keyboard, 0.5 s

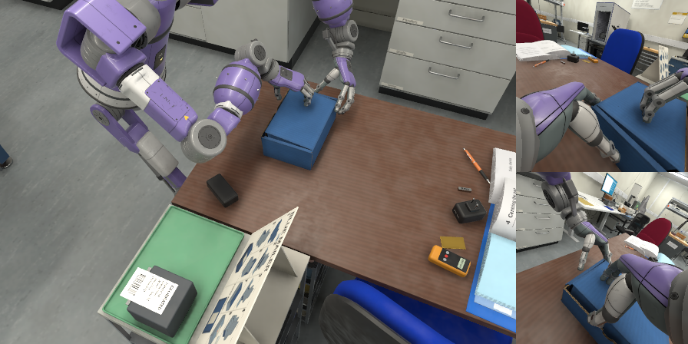R 67 925 975, 7 99 14, 99 -5 -10, 68, tips 15 5 124, 21 88 125, 4 88 125, -12 89 122. L 180 963 996, -58 70 -42, -59 0 81, 93, tips 15 8 124, 21 -99 126, 4 -101 126, -13 -102 122. Base. Camera 1771, -3 80 60, 100 4 0

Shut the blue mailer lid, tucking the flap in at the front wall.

R> a2 f2 k2 q1 j4 x1 L> index 0 0 1
